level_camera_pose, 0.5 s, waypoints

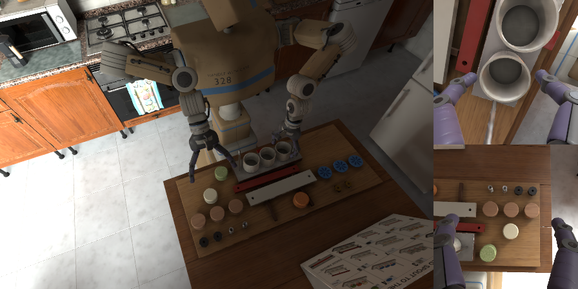R -62 704 382, 19 84 -50, -94 0 -35, 126, tips 0 -74 146, 0 74 147. L 220 874 574, -10 99 -9, -67 0 74, 82, tips 0 49 146, 0 -49 147. Base. Camera 963, -6 82 57, 100 7 0
R484676346519584450406500465126t500500500i500500500 L555719393490599491433500574082t500500500i500500500 B500500500

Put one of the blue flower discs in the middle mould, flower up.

L557710392490599491430499571082
